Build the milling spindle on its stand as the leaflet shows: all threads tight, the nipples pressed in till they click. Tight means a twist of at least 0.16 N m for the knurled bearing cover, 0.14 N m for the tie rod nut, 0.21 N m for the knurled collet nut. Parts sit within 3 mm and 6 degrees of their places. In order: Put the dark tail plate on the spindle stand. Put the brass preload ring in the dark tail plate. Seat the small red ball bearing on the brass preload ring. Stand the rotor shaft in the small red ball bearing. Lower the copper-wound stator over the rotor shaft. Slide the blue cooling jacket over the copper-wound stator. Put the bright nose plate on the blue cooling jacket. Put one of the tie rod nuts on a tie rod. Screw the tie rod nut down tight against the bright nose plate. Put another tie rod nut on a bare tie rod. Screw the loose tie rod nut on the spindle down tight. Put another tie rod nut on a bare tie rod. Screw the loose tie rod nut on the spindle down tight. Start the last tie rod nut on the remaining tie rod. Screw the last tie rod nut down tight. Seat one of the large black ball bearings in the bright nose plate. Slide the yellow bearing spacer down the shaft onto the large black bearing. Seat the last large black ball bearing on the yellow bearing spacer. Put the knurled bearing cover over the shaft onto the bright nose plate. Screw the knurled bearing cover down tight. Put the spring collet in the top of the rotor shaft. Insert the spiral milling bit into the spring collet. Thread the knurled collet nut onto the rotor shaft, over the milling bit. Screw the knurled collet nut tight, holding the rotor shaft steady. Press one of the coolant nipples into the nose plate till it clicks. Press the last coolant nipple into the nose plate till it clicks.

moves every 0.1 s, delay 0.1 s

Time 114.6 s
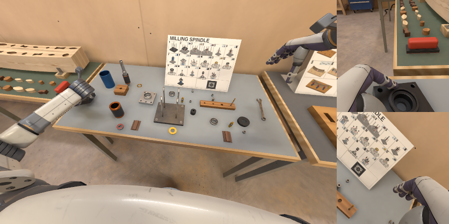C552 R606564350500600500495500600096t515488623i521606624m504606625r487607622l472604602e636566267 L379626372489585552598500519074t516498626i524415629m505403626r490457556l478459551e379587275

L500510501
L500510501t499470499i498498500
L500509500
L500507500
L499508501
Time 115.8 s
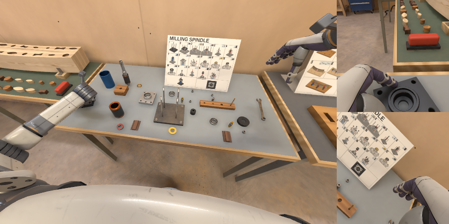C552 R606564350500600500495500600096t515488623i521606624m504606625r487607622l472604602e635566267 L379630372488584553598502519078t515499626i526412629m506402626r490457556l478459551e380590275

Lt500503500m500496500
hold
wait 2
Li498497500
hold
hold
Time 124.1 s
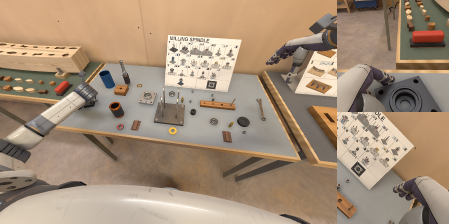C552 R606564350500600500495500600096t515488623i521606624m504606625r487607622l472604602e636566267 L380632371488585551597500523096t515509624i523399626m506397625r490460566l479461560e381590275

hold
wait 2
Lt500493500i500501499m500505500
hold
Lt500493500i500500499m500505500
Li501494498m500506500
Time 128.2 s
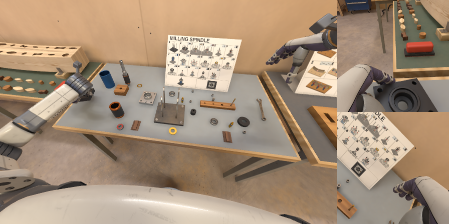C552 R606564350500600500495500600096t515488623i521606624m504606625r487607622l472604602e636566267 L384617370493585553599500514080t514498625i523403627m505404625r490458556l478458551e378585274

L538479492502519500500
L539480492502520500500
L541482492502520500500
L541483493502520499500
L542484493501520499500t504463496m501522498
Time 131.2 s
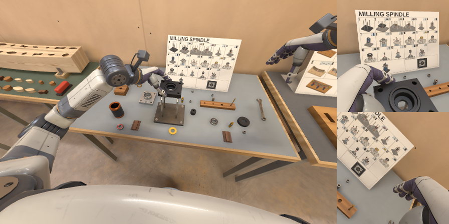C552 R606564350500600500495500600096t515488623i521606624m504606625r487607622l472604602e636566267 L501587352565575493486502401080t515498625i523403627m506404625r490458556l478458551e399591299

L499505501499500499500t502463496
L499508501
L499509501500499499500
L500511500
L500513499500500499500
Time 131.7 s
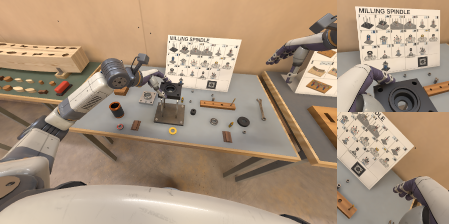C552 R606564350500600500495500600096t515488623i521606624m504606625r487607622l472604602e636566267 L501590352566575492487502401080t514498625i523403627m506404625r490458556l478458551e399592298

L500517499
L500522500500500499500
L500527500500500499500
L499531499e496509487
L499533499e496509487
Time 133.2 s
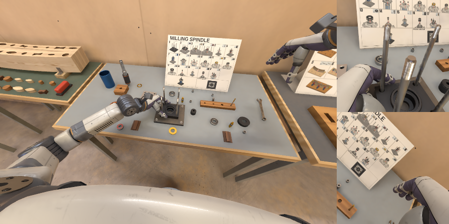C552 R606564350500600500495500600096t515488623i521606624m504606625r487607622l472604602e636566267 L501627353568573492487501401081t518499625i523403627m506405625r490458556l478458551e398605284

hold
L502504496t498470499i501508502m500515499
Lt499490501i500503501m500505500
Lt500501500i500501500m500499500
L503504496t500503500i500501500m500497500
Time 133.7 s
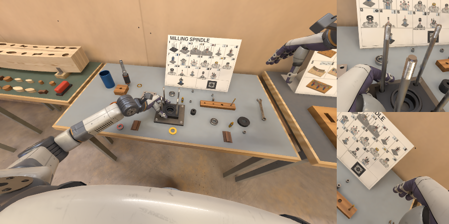C552 R606564350500600500495500600096t515488623i521606624m504606625r487607622l472604602e636566267 L501627353568573492487501401085t518501625i523398626m506405626r490458556l478458551e398605284

Lt500504500i500501500m500494500
Lt499509499i500499500m500492500r500500503l500501502
Lt498507499i500497499m500495500r500501504l501502506
Lt498503499i501497499r500502507l500501504
Lr500500504
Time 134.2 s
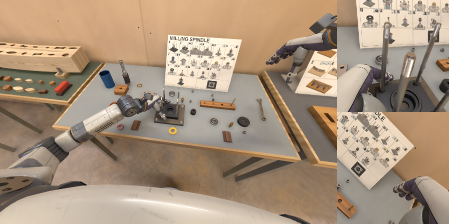C552 R606564350500600500495500600096t515488623i521606624m504606625r487607622l472604602e636566267 L501628353567574493487502401096t516511623i523394624m506397626r490458560l479460555e398605284

Lt499499500i501500500r500499503l500500502
Lr500500502
Li501502501r500500502
L501501497l500500502
L497497498r500501501
L492493499i501503501r500501501
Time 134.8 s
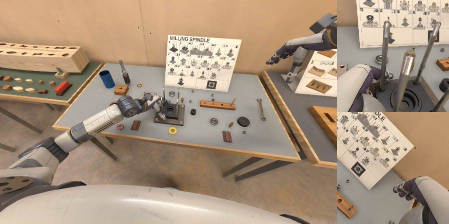C552 R606564350500600500495500600096t515488623i521606624m504606625r487607622l472604602e636566267 L500628353567574493487502401096t515510623i524392623m506397626r490459565l478460559e398605284

L485486500i500503501r500501501l501501501
L480483501i500502501
L480484502i499499500
L486489502i499501500
L493494501i500502501
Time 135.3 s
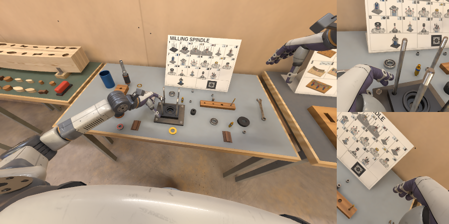C552 R606564350500600500495500600096t515488623i521606624m504606625r487607622l472604602e636566267 L492621353567574493487502401096t515510623i524395625m506397626r490460566l479461560e391599283

L498498501
hold
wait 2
Li498499500m500506500
Lt500501500i496499499m499530494
Lt500502500i493498499m499552473
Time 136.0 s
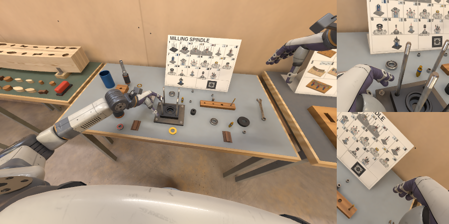C552 R606564350500600500495500600096t515488623i521606624m504606625r487607622l472604602e636566267 L491620353567574493487502401096t515510623i523396625m506401626r490460566l479461560e390598282

Li493497499m500548456
Lm500526462
hold
Lt500501500m501502493
Lm501501494
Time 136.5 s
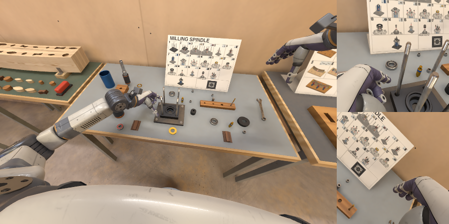C552 R606564350500600500495500600096t515488623i521606624m504606625r487607622l472604602e636566267 L491620353567574493487502401071t515512623i515396624m506456580r490460566l479461560e390598282

hold
L499500500t500494501i500505501m500500497
L496498501500497501500t500487501i500512501
L493496503500494501500t500486501i500511500
L489494507500489501500t500489500i500507499
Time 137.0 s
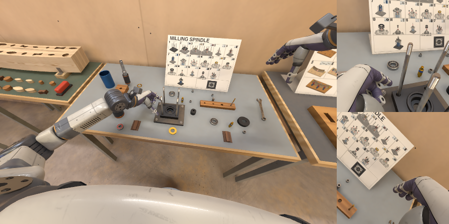C552 R606564350500600500495500600096t515488623i521606624m504606625r487607622l472604602e636566267 L490620354567574494490502401057t515503624i515406627m506457574r490460566l479461560e390598282

L485494510500485501500t500491500i500509499
L483495514500482502500t500488500i500512500
L483495517500481502500t500487500i500512500
L484496518499481502500t500495500i500504500l500500499
L484498519499481502500t501485498i501514498m500500497r500500498l500500498e510507506
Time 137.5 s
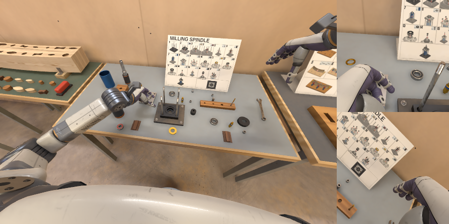C552 R606564350500600500495500600096t515488623i521606624m504606625r487607622l472604602e636566267 L482617361564576513518502402031t515485624i515422625m506457574r490460566l479461560e391600281

L485499520499481502500t500498500i500502500m499500500r499500500l500499500e512507508
L485500520499481502500t500499500i500503500m500500501r500500501l500500501
L486500520499480502500i499495501
L486500520499480502500
L486501521499481502500t500501500
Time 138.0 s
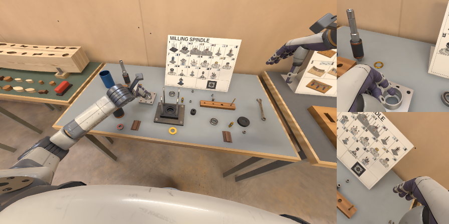C552 R606564350500600500495500600096t515488623i521606624m504606625r487607622l472604602e636566267 L473616372553578532551500414026t515481624i515425625m506457574r490460566l478461560e398605284

L487502521499481502500
L487502522499480502500
L488502521498480502500
L488503522498481502500e522500518
L488504522498481502500e522498518
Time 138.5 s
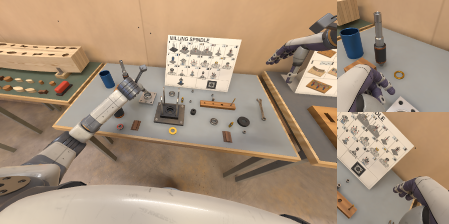C552 R606564350500600500495500600096t515488623i521606624m504606625r487607622l472604602e636566267 L466617384537581546578500437027t515482624i515424626m506457574r490460566l478461560e409608291

L488504522499481501500e523498517
L489504522499481501500
L489505522498481501500
L490506522498481501500
L490507522498480501500
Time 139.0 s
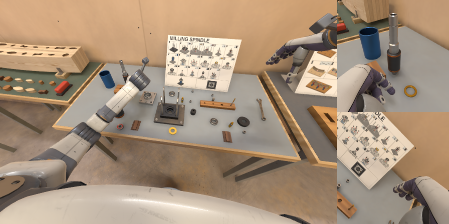C552 R606564350500600500495500600096t515488623i521606624m504606625r487607622l472604602e636566267 L459620396519583553594500467027t515482624i515424626m506457574r490460566l478461560e421607301

L491508522498481500500
L492509521498482500500
L493510519499483500500
L496509514499487501500
L498507509499491501500
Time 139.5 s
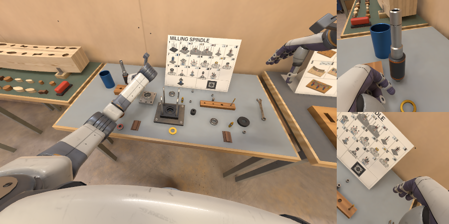C552 R606564350500600500495500600096t515488623i521606624m504606625r487607622l472604602e636566267 L454625407501584554600500499027t515482624i515424626m506457574r490460566l478461560e437602310

L499504504500495500500
hold
L499500500500500500500
hold
L500501501
L500505503
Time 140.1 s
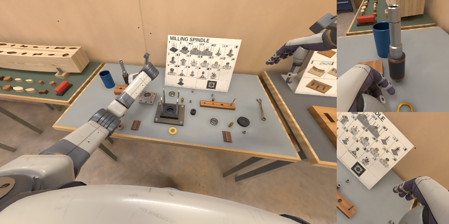C552 R606564350500600500495500600096t515488623i521606624m504606625r487607622l472604602e636566267 L453626408497585553600500505027t515482624i515424626m506457574r490460566l478461560e441600312

L500510505
L500514508
L500516509
L500512507
L499507505
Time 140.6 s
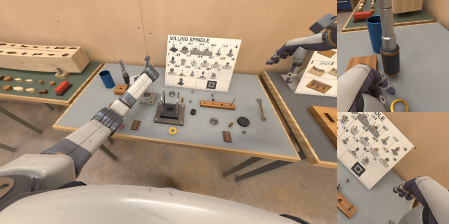C552 R606564350500600500495500600096t515488623i521606624m504606625r487607622l472604602e636566267 L453632412497585553600500505027t515482624i515424626m506457574r490460566l478461560e444599313

hold
hold
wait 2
Lt500495500i500506500
hold
Lt500495500i500506500
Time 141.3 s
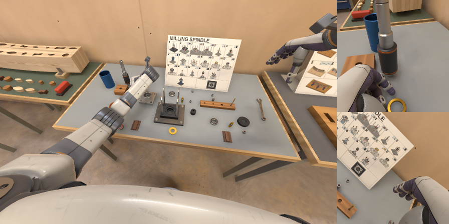C552 R606564350500600500495500600096t515488623i521606624m504606625r487607622l472604602e636566267 L453633413497585553600500505023t515480624i515427626m506457574r490460566l478461560e445599313

Lt500496500i500506500
Lt500496500i500506500
Li500506500
Lt499496500i500506500
Lt499496500
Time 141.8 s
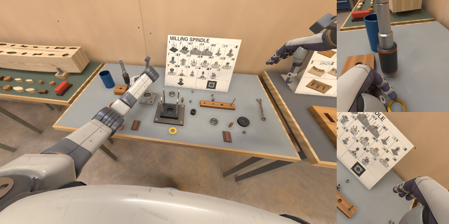C552 R606564350500600500495500600096t515488623i521606624m504606625r487607622l472604602e636566267 L453633413497585553600500505013t516474624i515435626m506457574r490460566l478461560e445599313

Lt500496500i500500499
Lt500495500
Lt500495500i500499500
Lt500495500i500499500
Lt499495500i500499500
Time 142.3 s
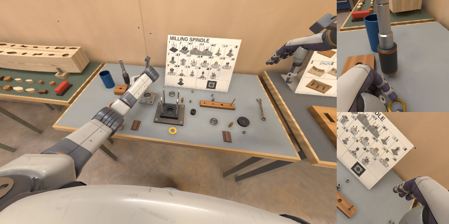C552 R606564350500600500495500600096t515488623i521606624m504606625r487607622l472604602e636566267 L453633413497585553600500505007t516468625i515437625m506456575r490460566l478461560e444599313

L500502500t499497499i500503499r500500499l500500499
L500501500t500493497i501508498m500500497r500500498l500499498
L500499500t500489496i501512497r500500497l501500497
L500496500m500500497r500500497l501499497e497497502
L500491500t500492498i501508498m500500497r500500497
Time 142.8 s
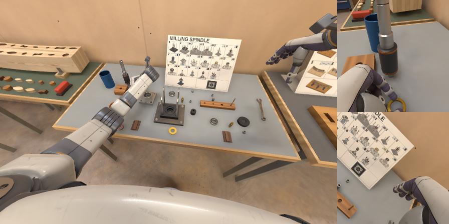C552 R606564350500600500495500600096t515488623i521606624m504606625r487607622l472604602e636566267 L453633412497585553600500505006t515467624i515436625m506456572r490460564l479461558e445599313

L500485500t500495499i501505499m500500497r500500497l500500498
L500481500m500500497r500500497l500500498
L500477500m500500497r500499498
L501477498l500499499
L504478496
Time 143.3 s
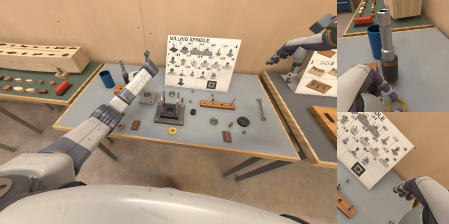C552 R606564350500600500495500600096t515488623i521606624m504606625r487607622l472604602e636566267 L453624412497585553600500505006t515468625i516437626m507456567r490459560l479460554e443597315

L507479493
L508479491
L508479491
L507482492
L506486494e498496503
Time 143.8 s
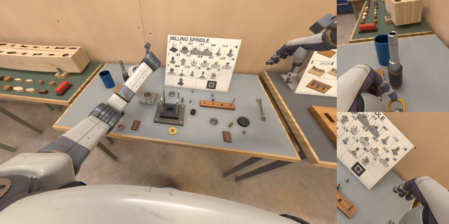C552 R606564350500600500495500600096t515488623i521606624m504606625r487607622l472604602e636566267 L456613408497585553600500505006t515468625i516437626m507456567r490459560l478459554e443596315

L504492496
L501496498
hold
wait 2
Lm499500503r499500503l501500502
hold
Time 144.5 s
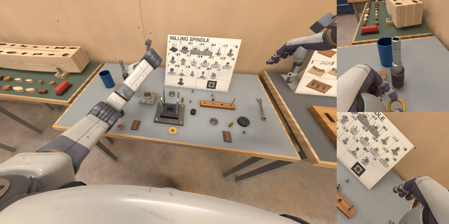C552 R606564350500600500495500600096t515488623i521606624m504606625r487607622l472604602e636566267 L458609407497585553600500505006t515468625i516437626m507456567r490459560l478459554e442594316

hold
Lm500500503r499500503l500500502
hold
Lm500500503r499500503l501500502
Lm499500503r499500503l501500502
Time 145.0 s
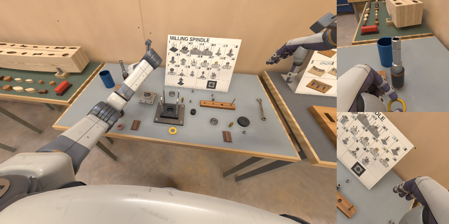C552 R606564350500600500495500600096t515488623i521606624m504606625r487607622l472604602e636566267 L458609407497585553600500505006t515467625i516437626m506456572r489459565l479459558e442594316

Ll501500502
Lm499499503r500500503l501500502
Lm500499503r500500503l501500502
Lm500499503l501500502
Lm500499503r500500503l501500502
L501499500m500497508r500498508l500499506
L503494496501502500500m500497508l500499506
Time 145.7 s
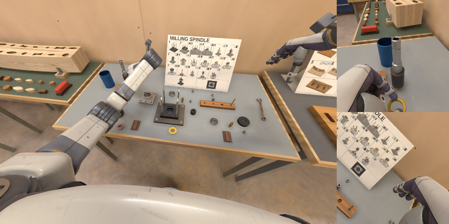C552 R606564350500600500495500600096t515488623i521606624m504606625r487607622l472604602e636566267 L458609407497585553600500505007t515467625i516437626m505456577r489459570l479460562e442594316

L506488491503504500500m500496508r500497508l500498507
L512481483505507500500m500495508r500496508l500498507
L518475477507510500500m500495508r500496508l500497507
L524474470508512499500m500494508r500495508l499497507
L527476466508512499500
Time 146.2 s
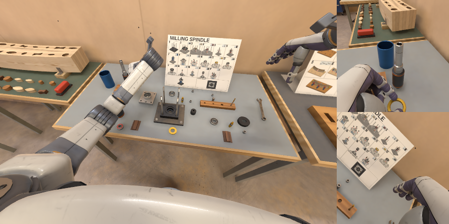C552 R606564350500600500495500600096t515488623i521606624m504606625r487607622l472604602e636566267 L463602401503581559600500495010t515467625i516437626m505449591r489454584l479457573e438597314

L528478463508513499500e491510490
L529479463509513498500e492509491
L529481463509512497500e495509492
L530484463508512497500
L530484463508513497500
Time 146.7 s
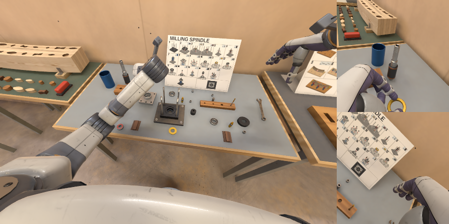C552 R606564350500600500495500600096t515488623i521606624m504606625r487607622l472604602e636566267 L478590382520570568596500473011t515467625i516436626m505446595r489451589l478455578e434603309

L530485462508513497500
L531487462508513496500
L531491462508513496500
L529495464507513496500
L525500468506511496500e502509491
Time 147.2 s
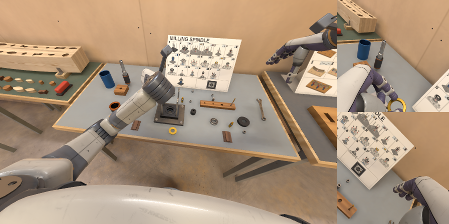C552 R606564350500600500495500600096t515488623i521606624m504606625r487607622l472604602e636566267 L495582362540558571587500451011t515467625i516436626m505446595r489451589l478455578e437609305

L519504476505508496500e498508492
L512506485503506497500
L506505493
hold
hold
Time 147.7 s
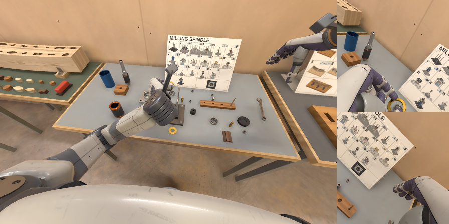C552 R606564350500600500495500600096t515488623i521606624m504606625r487607622l472604602e636566267 L505583351552550569580500440011t515467625i516436626m505446595r489451589l478455578e437612301

hold
Lm500507501r501506500l502505500
L500500500501500500500m500496506r498496506l498497505
Lm500492507r498493507l498495506
Lm500492507r499493507l498495506
Lm500491507r499492507l498494506
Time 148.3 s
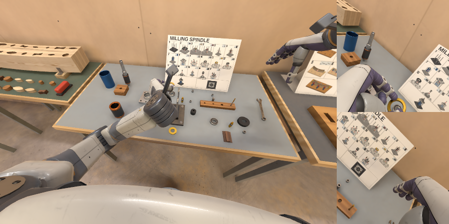C552 R606564350500600500495500600096t515488623i521606624m504606625r487607622l472604602e636566267 L505583351552550569580500440013t515467625i516437626m505442601r487447595l476453583e437613300

Lm500490506r500491506l500493505
Lm500490506r500491506l500493505
Lm500489505r501490505l500492505
Lm500489504r500490505l499492504
Lm500488504r500489504l499491504
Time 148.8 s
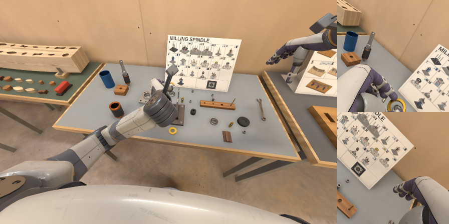C552 R606564350500600500495500600096t515488623i521606624m504606625r487607622l472604602e636566267 L505583351552550569580500440020t515467625i516437626m505428611r488434605l476442592e437613300

Lm500488503r499489503l499491503
Lm500488502r499488503l499491503
Lm500504503r500504503l499504502
Lm500501503r501505503l500505502
Lm500493502r501500503l502504502
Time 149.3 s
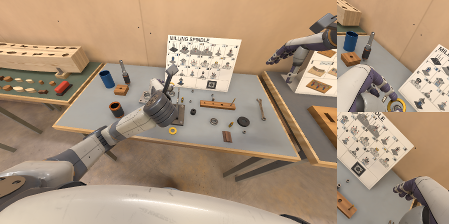C552 R606564350500600500495500600096t515488623i521606624m504606625r487607622l472604602e636566267 L505583351552550569580500440026t515468625i516437626m505416616r487423611l474435597e437613300

Lm500487501r500487502l503497502
Lm500487501r499487502l500489502
Lm500486500r499487501l498490502
Lm500486499r499487500l497490501
Lm500486498r499487499l497489500
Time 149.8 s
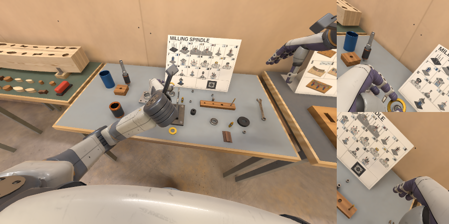C552 R606564350500600500495500600096t515488623i521606624m504606625r487607622l472604602e636566267 L505583351552550569580500440036t515468625i516437626m505398618r487409614l474426600e437613300

Lm500486497r499487498l498489500
Lm500488497r499487497l498489499
Lm500491498r499487496l498489498
Lm500493499r499490497l497489498
hold
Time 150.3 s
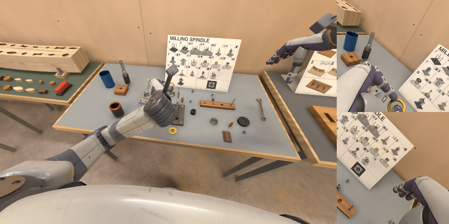C552 R606564350500600500495500600096t515488623i521606624m504606625r487607622l472604602e636566267 L505583351552550569580500440046t515468625i516437626m504378615r485388610l470409599e437613300

hold
L500503500
L500508500
L500514500
L500519500
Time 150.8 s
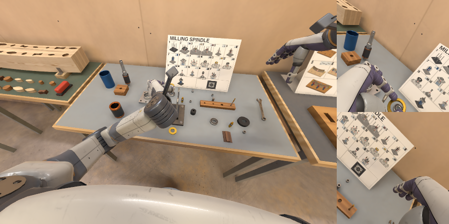C552 R606564350500600500495500600096t515488623i521606624m504606625r487607622l472604602e636566267 L505585351552550569580500440047t515468625i516437626m504375615r485384609l469403598e436613300

L500525500
L500529500e486508486
L500532500e485507486
L500534500e486508484
L500535500e488508483
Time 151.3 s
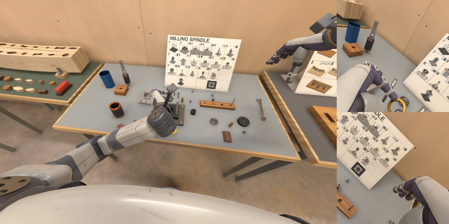C552 R606564350500600500495500600096t515488623i521606624m504606625r487607622l472604602e636566267 L505600351552550569580500440047t515468625i516437626m504375615r485384609l469403598e430617293

L500534500e489507484
L499533500e490506486
L500530499e492505488
L500523500
L500518500
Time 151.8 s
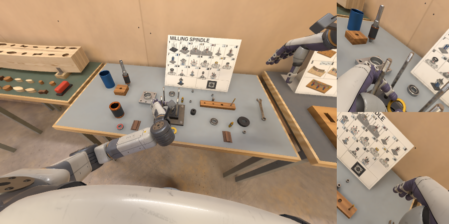C552 R606564350500600500495500600096t515488623i521606624m504606625r487607622l472604602e636566267 L505617351552550569580500440047t515468625i516437626m504375615r485384609l469403598e425621285

L500513500
L500510500
L500505500
hold
hold
